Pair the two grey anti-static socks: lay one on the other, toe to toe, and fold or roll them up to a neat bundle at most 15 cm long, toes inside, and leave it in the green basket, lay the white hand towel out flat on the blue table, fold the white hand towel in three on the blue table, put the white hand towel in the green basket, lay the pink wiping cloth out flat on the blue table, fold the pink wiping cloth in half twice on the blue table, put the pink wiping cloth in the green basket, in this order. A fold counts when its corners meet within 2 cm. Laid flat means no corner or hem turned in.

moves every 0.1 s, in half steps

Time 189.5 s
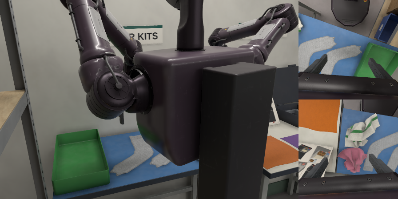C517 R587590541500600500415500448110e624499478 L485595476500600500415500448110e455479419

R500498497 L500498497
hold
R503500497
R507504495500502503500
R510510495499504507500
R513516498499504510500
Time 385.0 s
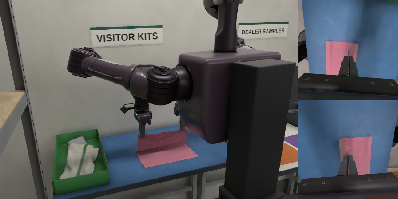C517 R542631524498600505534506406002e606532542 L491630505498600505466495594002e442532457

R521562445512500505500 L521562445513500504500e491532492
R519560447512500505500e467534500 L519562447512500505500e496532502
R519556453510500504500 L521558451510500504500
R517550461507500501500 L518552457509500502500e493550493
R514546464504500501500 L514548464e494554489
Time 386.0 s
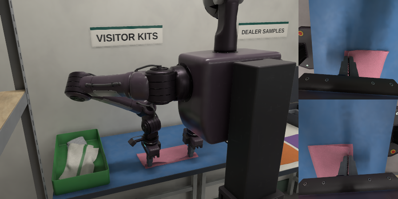C517 R548656505494599516533517407002e593549541 L498656486494598516467483593002e439552453

hold
hold
hold
hold
hold
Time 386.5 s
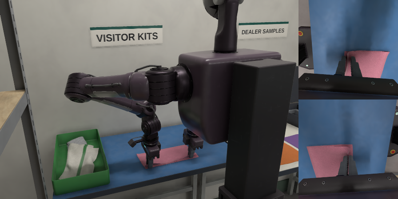C517 R548656505495599516533517407004e593549541 L498656486494598517467482593013e439553453

hold
R501498499500500500503 L503498500499500499503
R501490499496500499500 L503490500494500497500
R503480500490500496514 L503480500490500496517
R501468501486498495500 L503468500486500495500
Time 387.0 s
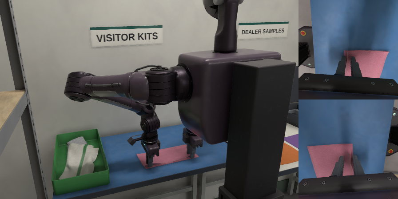C517 R548654505496599513533513407030e595548542 L498654486496599513466487593013e439551453

R500460500483498495500 L501462501483500495500
R501462499484500496500 L501462501484500496500
R503470500487500496500 L501468501487500496500
R503482500 L500482500
R501494499499500499500
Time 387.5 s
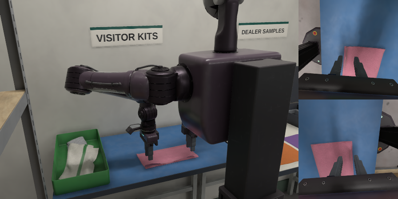C517 R548646505500600500534500406030e601543543 L498646487500600500466500594030e439546454

hold
hold
R520492508e520488502 L500498503500514500519
R540484515e543478504 L499494507500532500500
R559474525 L498492511500548500500
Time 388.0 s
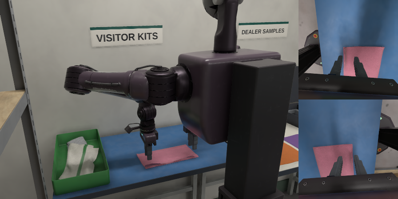C517 R552644507500600500534500406030e606540543 L497645488500600500477500597030e439546454

R575470531 L496490516501560499500
R581468534 L494490519501564499500e501484501
R581466534e607472482 L492490517503566500500e502482504
R581468534e609474473 L492492517503568500500
R581470534e610484463 L492496517501568499500
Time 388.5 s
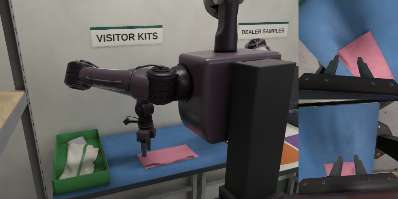C517 R573635516500600500534500406030e635533540 L495643493502600501538498592049e440542454

R582476535e609494453 L492502517501568499500
R582478535 L492502517503568500500
R579480532 L491504516503566500500
R575482531 L491504516504562498500
R562484524 L492504512503550500500
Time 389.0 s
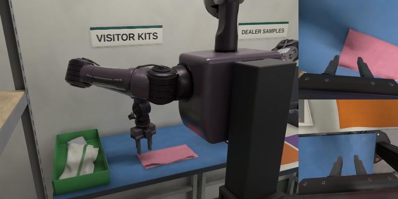C517 R595629526499600500534500406030e664535523 L493644498504600501586496552049e440540455

R545488517 L495502509503538500500
R523494510 L496500504501522499500
L497500500500506500500
hold
hold
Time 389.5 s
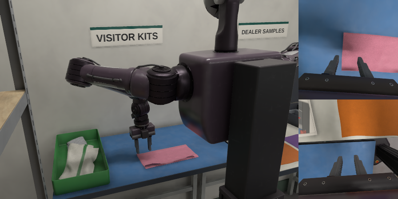C517 R601628529500600500534500406030e670537517 L492645500504600501594496535049e440540456

hold
hold
R500498497
R498498496 L498500496
hold
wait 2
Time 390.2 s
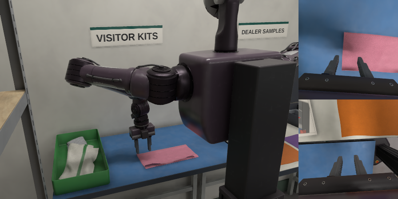C517 R601628529500600500534500406030e670537517 L492645499504600501593496535049e440540455

L500516497500500500494
L500536494e505514513
L498548496e506522517
L497550497e502534510
L498540496e501534501
